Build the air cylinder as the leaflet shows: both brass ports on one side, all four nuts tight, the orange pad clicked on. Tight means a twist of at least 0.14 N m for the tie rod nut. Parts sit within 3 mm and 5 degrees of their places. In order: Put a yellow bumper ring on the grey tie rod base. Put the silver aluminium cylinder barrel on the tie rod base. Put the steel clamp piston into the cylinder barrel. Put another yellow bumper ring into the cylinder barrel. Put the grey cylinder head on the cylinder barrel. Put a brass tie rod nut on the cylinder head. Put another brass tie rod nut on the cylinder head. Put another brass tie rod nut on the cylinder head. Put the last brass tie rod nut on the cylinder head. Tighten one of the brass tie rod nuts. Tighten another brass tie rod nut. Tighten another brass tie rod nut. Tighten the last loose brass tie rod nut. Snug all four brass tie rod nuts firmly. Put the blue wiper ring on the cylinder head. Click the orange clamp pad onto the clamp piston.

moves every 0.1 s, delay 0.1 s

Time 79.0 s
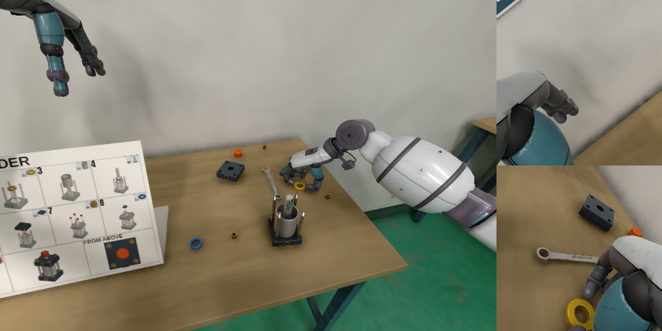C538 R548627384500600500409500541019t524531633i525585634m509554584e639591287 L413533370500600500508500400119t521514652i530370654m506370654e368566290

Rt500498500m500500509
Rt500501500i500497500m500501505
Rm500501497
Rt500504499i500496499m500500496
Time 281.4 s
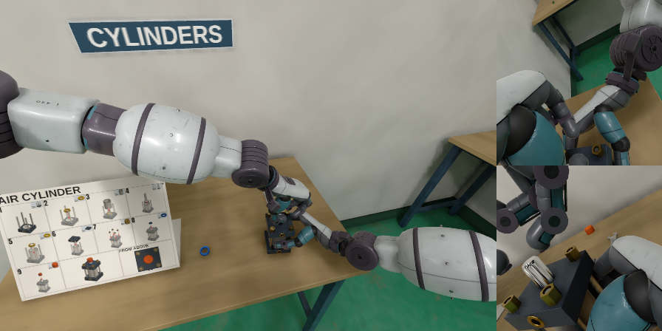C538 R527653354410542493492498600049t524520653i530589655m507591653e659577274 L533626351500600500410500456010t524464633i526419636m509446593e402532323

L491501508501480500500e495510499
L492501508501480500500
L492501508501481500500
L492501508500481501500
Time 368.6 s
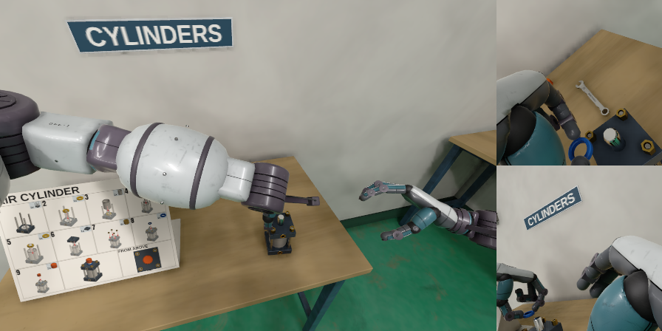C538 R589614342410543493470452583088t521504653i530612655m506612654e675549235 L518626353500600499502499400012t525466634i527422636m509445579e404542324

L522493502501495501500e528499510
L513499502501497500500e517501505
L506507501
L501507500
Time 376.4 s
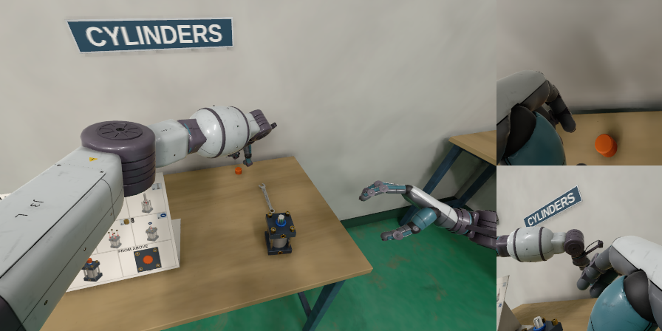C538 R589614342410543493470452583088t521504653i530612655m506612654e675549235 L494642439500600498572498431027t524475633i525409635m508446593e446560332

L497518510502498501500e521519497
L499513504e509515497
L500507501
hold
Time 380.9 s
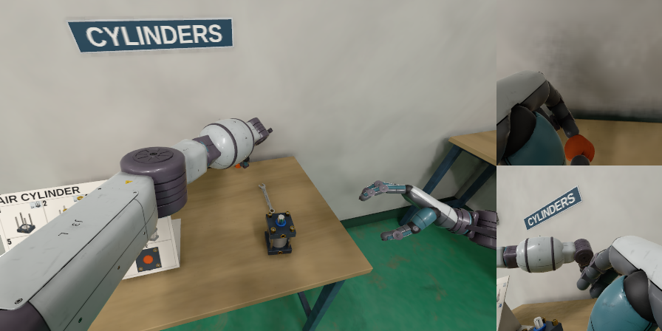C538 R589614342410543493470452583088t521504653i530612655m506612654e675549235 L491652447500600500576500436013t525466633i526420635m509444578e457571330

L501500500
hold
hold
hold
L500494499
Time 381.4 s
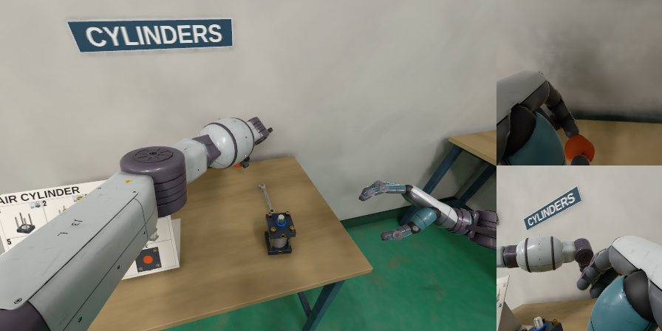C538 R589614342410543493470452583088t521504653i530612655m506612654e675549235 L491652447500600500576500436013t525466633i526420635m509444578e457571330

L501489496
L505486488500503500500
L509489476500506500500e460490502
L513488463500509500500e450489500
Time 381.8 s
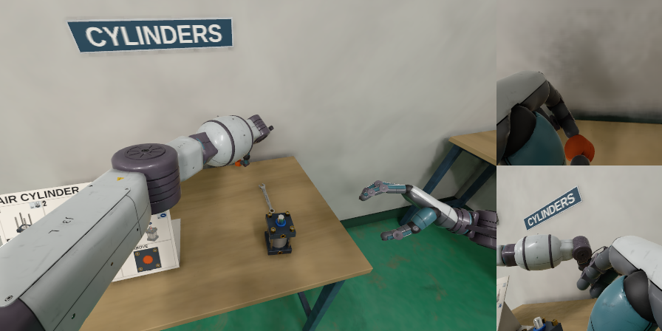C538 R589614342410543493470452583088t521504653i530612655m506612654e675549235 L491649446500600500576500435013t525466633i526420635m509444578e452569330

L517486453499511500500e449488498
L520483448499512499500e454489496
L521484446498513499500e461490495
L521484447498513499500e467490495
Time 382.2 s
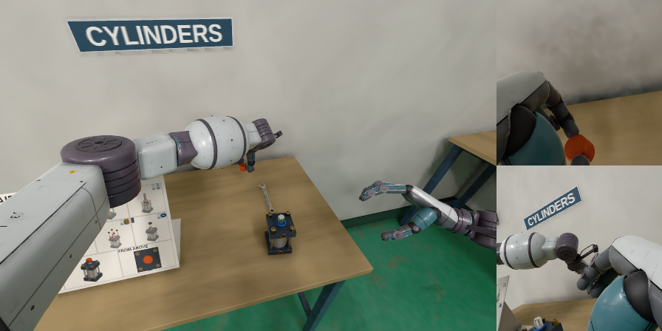C538 R590614342410543493470452583088t521504653i530612655m506612654e675549235 L498642427499600502565501424013t525466633i526420635m509444578e432565330

L521485447498513500500e473490495
L520485447498512500500e477491496
L521483447498513500500t499489496i503514493e481490496
L521485447498513500500e484492497
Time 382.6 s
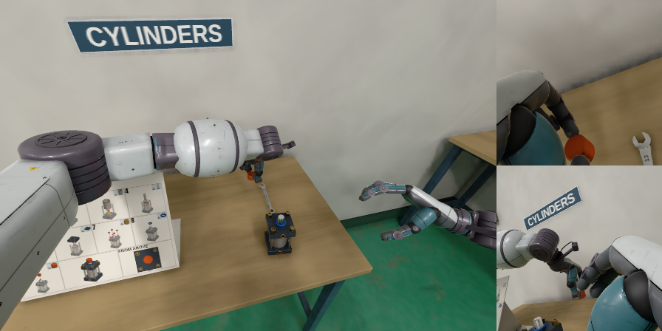C538 R589614342410543493471452583088t521504653i530612655m506612654e675549235 L507636406500600502551501414013t525466633i526420635m509444578e420561328

L521483447499513500500e488491497
L521484447498512500500e491491498
L521484447498513500500e494491499
L521485448498513500500e496492500
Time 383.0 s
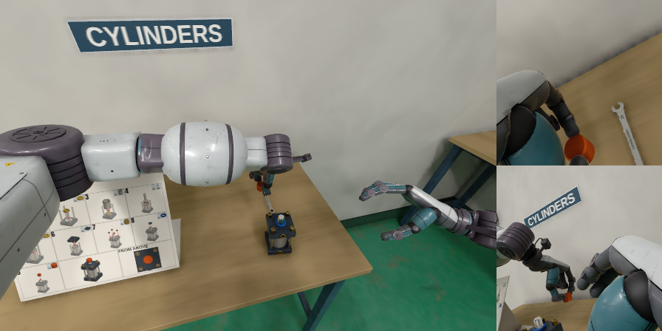C538 R590614342410543493470452583088t521504653i530612655m506612654e675549235 L515629384500600501535501406013t524466633i527420635m509444578e414557327

L520485449499512500500e499492500
L519485453499511500500e502492501
L516488458499510500500e503494501
L513493467498508500500e504497502
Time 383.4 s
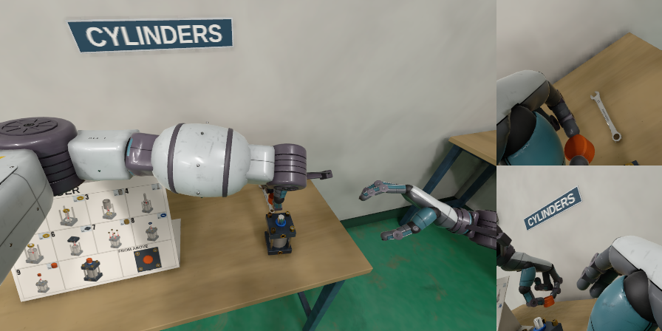C538 R589614342410543493470452583088t521504653i530612655m506612654e675549235 L523623364500600501518501402013t524466633i527420635m509444578e413554327

L510496476499506500500
L506502486499504500500
L503507493
hold
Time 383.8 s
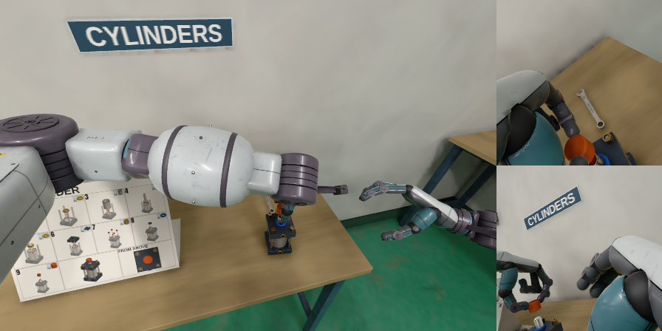C538 R589614342410543493470452583088t521504653i530612655m506612654e675549235 L527620353500600501510501400013t524466633i527420635m509444578e414553327

L500503500
hold
hold
L501502499t502489496i502515493
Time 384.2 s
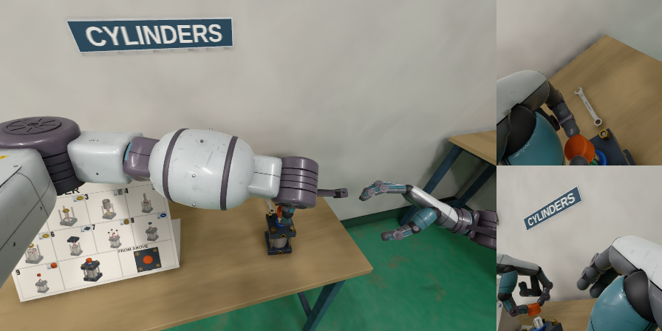C538 R589614342410543493470452583088t521504653i530612655m506612654e675549234 L527622352500600500509500400013t524466633i527420635m509444578e414554327

L501504499
L501505499
L501504499
L500503500
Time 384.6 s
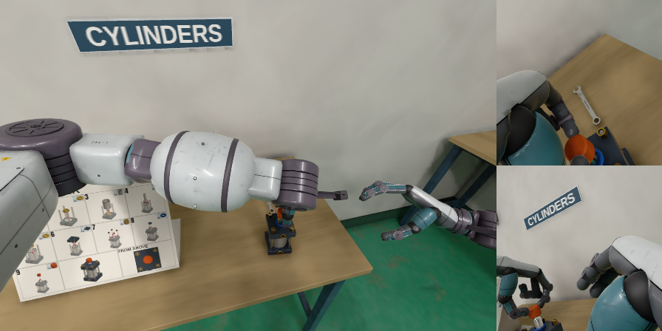C538 R589614342410543493470452583088t521504653i530612655m506612654e675549234 L528624352500600500509500400013t525466633i526420635m509444578e415555327

L498504501
L497505503
L498505503
L499503502
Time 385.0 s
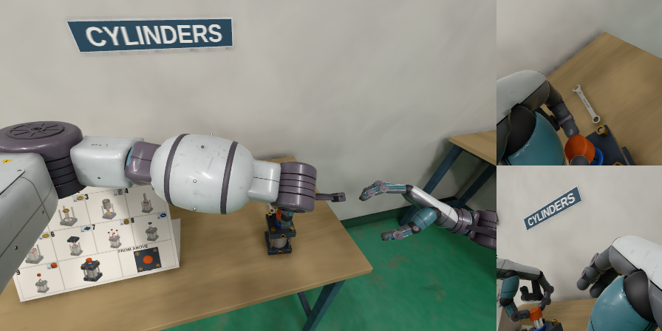C538 R590614342410543493470452583088t521504653i530612655m506612654e675549234 L527626352500600500509500400013t525466633i526420635m509444578e414556327

L500502500
R500500500 L501502498
L502503498
L501506499
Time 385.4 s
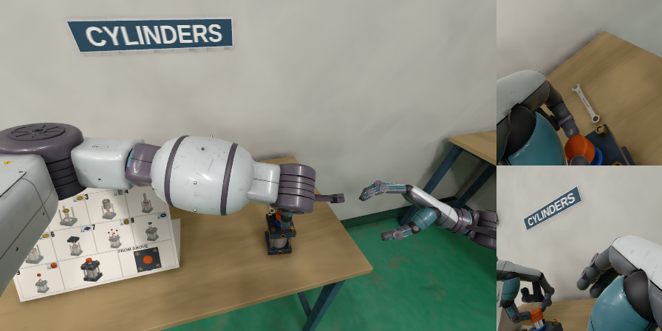C538 R589614342410543493470452583088t521504653i530612655m506612654e675549234 L527626352500600500509500400013t525466633i526420635m509444578e414557327

L500510500e502502500
L500512500
L500511500
L500510499
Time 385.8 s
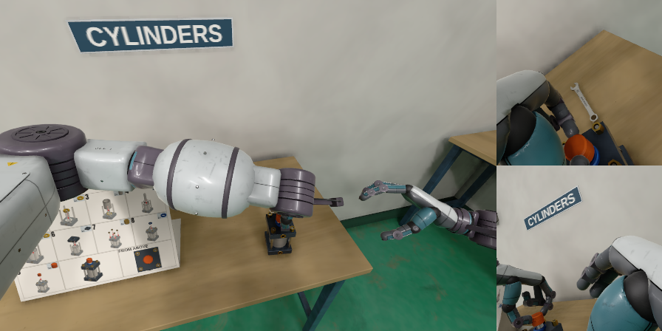C538 R589614342410543493470452583088t521504653i530612655m506612654e675549235 L527629353500600500509500400013t525466633i526420635m509444578e415557327

Li503514495
hold
hold
L500505499
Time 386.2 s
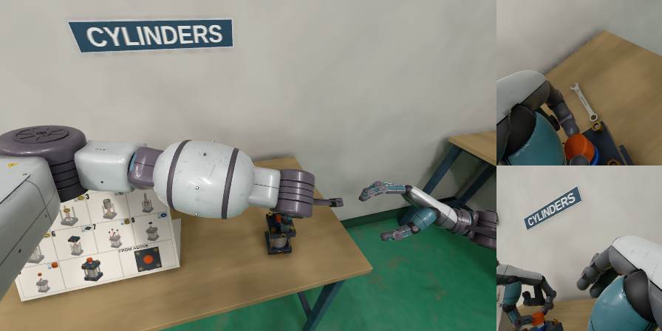C538 R589614342410543493470452583088t521504653i530612655m506612654e675549235 L527629353501600501509501400013t525466632i527420634m509444578e415558327

L500501499
L500498500
L500496500
L500496500
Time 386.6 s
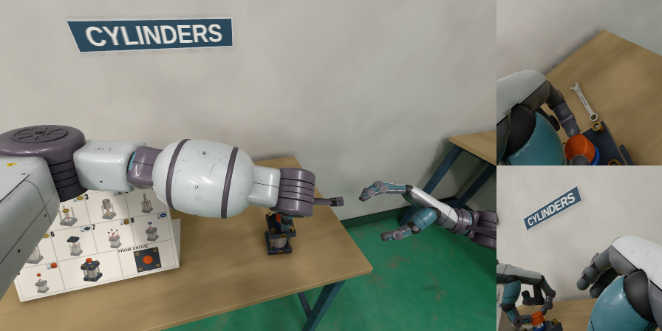C538 R589614342410543493470452583088t521504653i530612655m506612654e675549234 L527628352500600500509500400013t525466633i527420636m509444578e415558326

hold
hold
hold
L500501500
L500504500
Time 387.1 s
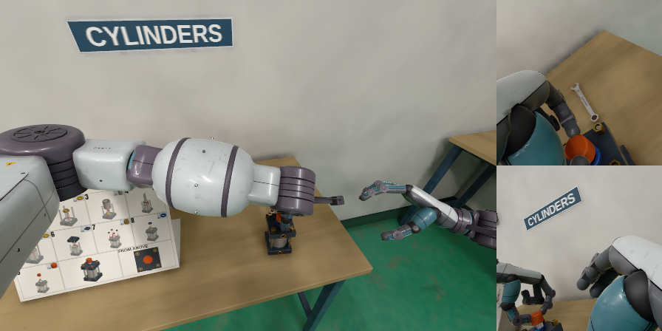C538 R589614342410543493470452583088t521504653i530612655m506612654e675549234 L527628352500600500509500400013t525466633i527421636m509444578e415557327

L500505500
L500505499
L500505499
hold
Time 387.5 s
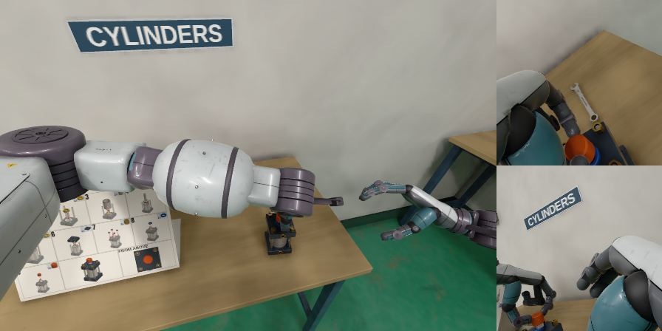C538 R589614342410543493470452583088t521504653i530612655m506612654e675549235 L527629353500600500509500400013t525466633i527420636m509444578e415558327

hold
L500501499
L500497499e501495501
L500493499e501492501
L500489500
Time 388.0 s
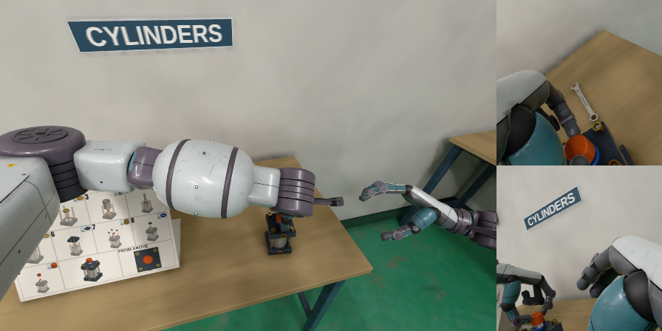C538 R589614342410543493470452583088t521504653i530612655m506612654e675549235 L527628352500600500509500400013t525466633i527421636m509444578e415558327

L500488500
L500490500
L500493500
hold
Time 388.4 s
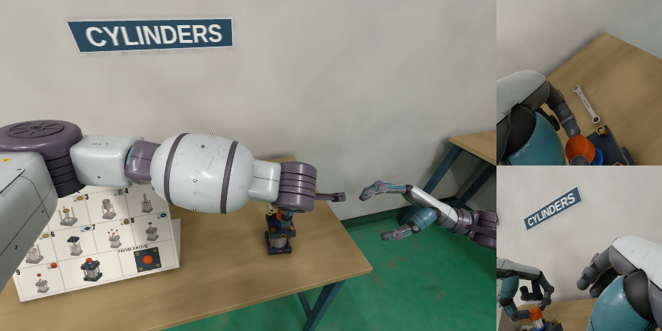C538 R589614342410543493470452583088t521504653i530612655m506612654e675549235 L527625352500600500509500400013t525466633i527421636m509444578e414555327

hold
hold
L500502500
L500505500
L500509500
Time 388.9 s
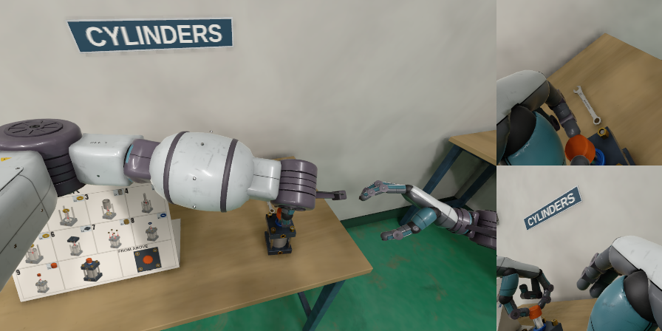C538 R589614342410543493470452583088t521504653i530612655m506612654e675549235 L527624352500600500509500400013t525466633i527421636m509444578e414555327

L500510500
L500510500
L500507500
L500504499
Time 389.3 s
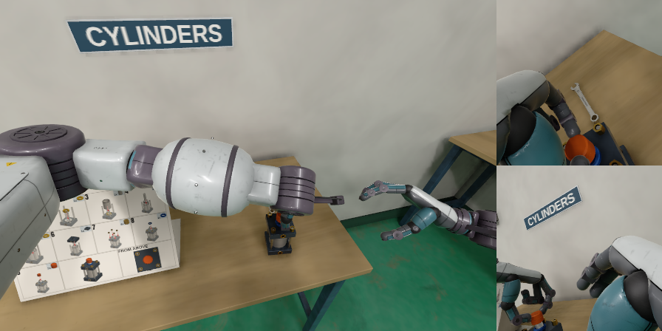C538 R589614342410543493470452583088t521504653i530612655m506612654e675549234 L527628352500600500509500400013t525466633i527421636m509444578e415558326

hold
hold
hold
L500502500t500494498i500507497
L500500500t500500501i500501500
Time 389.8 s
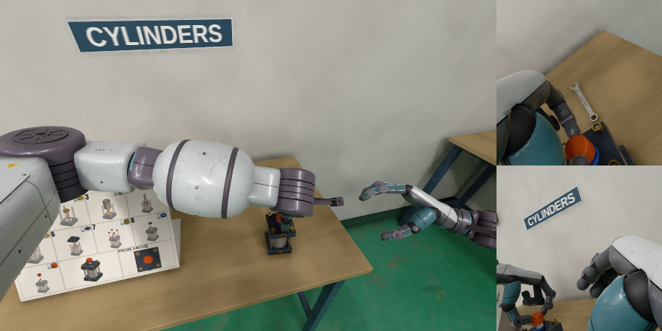C538 R589614342410543493470452583088t521504653i530612655m506612654e675549235 L527629352500600500509500400013t525466633i527420636m509444578e415558327

Lt500501500i500499500
L500500499
Lt500501499i500500499
L500499500t500502500i500500499e501495501
L500494500t501506502i500496500m500500501
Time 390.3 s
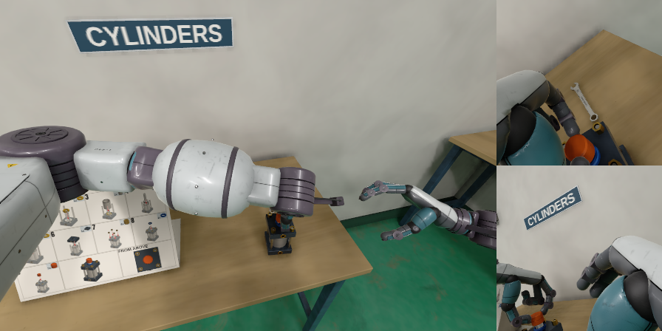C538 R589614342410543493470452583088t521504653i530612655m506612654e675549235 L527628352500600500509500400016t524467633i527418636m509444578e415558327

L500487500t501509501i499490499m500501506
L500476500t500506500i498491499m500502509
L498467499t499501499i498496500m500502509e498480500
L493463495t499498499i499500500m500500507e493477499
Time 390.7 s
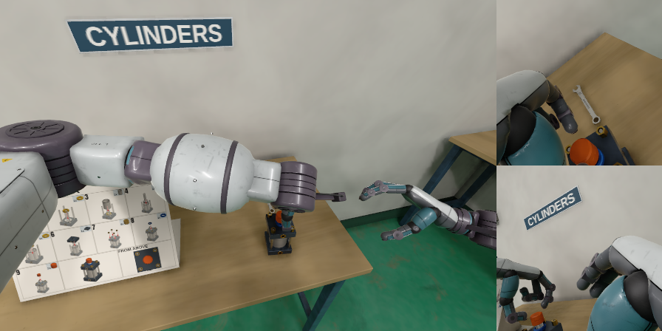C538 R589614342410543493470452583088t521504653i530612655m506612654e675549234 L527625352500600500509500400026t525474635i526411635m509445582e414555327

L486465489m500500506e486479496
L476474480i500501500e477486492
L468480473e470488488
L464487470e467492486
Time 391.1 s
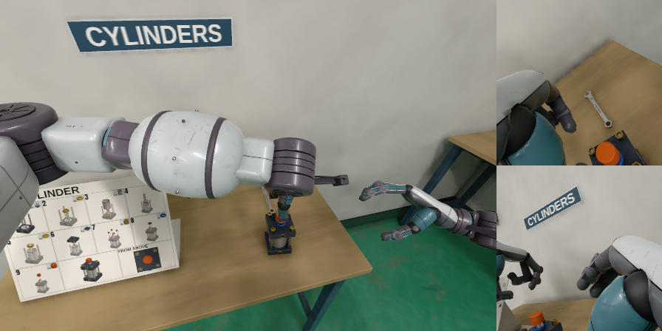C538 R589614342410543493470452583088t521504653i530612655m506612654e675549234 L523611349501600500509500400025t524474633i525410635m509446592e408546325

L465489472e468493485
L471491477499500501500
L478493482
L486496487
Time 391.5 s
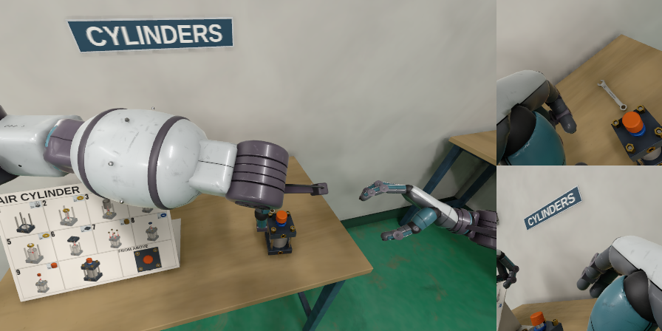C538 R590614342410543493470452583088t521504653i530612655m506612654e675549235 L508604337501600501509501400025t524473633i525410635m508446593e395544319

L491498492
L495499497
hold
L500500500
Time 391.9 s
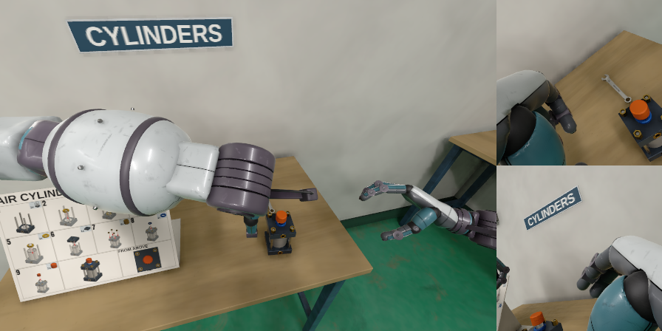C538 R589614342410543493470452583088t521504653i530612655m506612654e675549234 L504603333500600500509500400025t524473633i525410635m508446593e391543317

hold
hold
hold
hold
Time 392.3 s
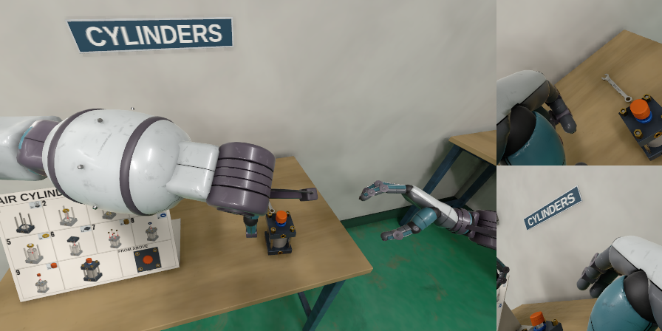C538 R589614342410543493470452583088t521504653i530612655m506612654e675549234 L504603333500600500509500400025t524473633i525410635m508446593e391543317

hold
hold
hold
hold
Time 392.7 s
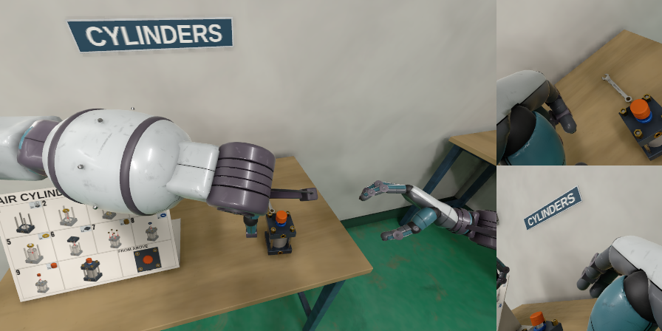C538 R589614342410543493470452583088t521504653i530612655m506612654e675549234 L504603333500600500509500400025t524473633i525410635m508446593e391543317

hold
hold
hold
hold
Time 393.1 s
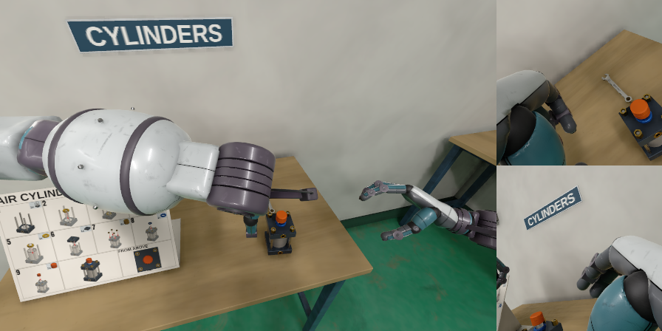C538 R589614342410543493470452583088t521504653i530612655m506612654e675549234 L504603333500600500509500400025t524473633i525410635m508446593e391543317

done
